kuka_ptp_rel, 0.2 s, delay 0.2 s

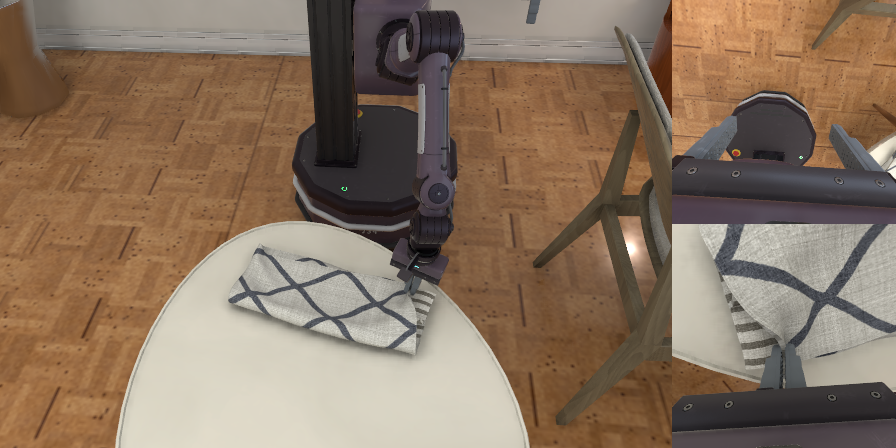R joints -16 135 -73 101 -3 35 30, 121 -650 399, -13 4 -99, -93 34 14, 3. L joints 169 -2 -124 90 -49 79 -172, 372 -49 765, 0 0 -100, 0 -100 0, 110. Torso joints 215. Camera 87 -1522 1489, -10 69 -71, 99 11 -3

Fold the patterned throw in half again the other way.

R: PTP_REL {A1 -4.69, A2 0.19, A3 4.09, A4 -2.24, A5 -2.92, A6 3.21, A7 -0.32}
R: GRIP(1.5)
